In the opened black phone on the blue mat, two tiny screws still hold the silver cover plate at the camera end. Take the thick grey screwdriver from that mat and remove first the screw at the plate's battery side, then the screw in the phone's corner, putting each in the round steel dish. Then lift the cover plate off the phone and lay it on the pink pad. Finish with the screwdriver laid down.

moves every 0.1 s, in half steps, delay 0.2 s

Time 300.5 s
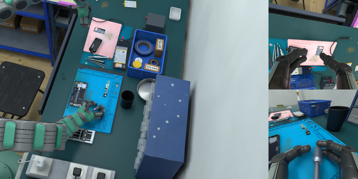C558 R499880456556541572579500439012t500486629i512515631m488515631e460797373 L475851574516598514507485599034t500526646i512475647m488475647e419760526

Ri500502499
Rt500495500i500504499m500504498
hold
Ri500502500m500502499
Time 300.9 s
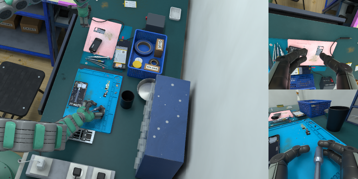C558 R499880456556541572579500439020t500482629i512519630m488519630e460797373 L475851574516598514507485599034t500526646i512475647m488475647e419760526

hold
Rt500497500i500503500m500502500
hold
Rt500495501i500505500m500504500
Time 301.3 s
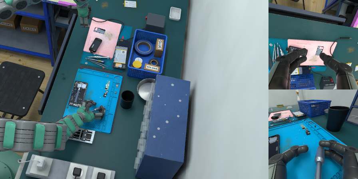C558 R499880456556541572579500439025t500479629i512522630m488522630e460797373 L475851574516598514507485599034t500526646i512475647m488475647e419760526

Ri500504500
Rt500498500
hold
hold
